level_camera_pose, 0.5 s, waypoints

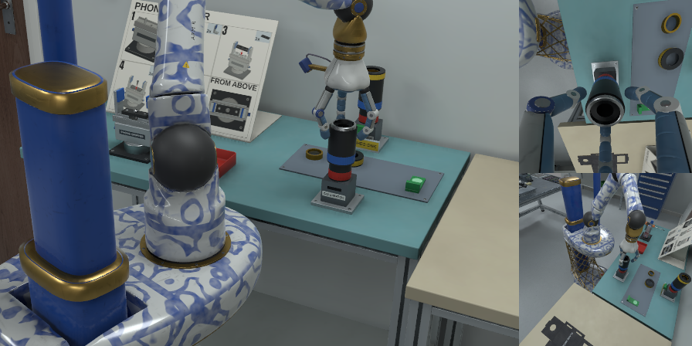R 178 603 1393, 0 100 -1, 87 1 49, 64, tips 0 -40 147, 35 20 147, -34 20 147. Base. Camera 1619, 1 45 89, 100 -2 0
R545651598500600499587501549064t500500500i500500500m500500500 B500500500

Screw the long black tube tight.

R544651598499600499487501599064t500499500
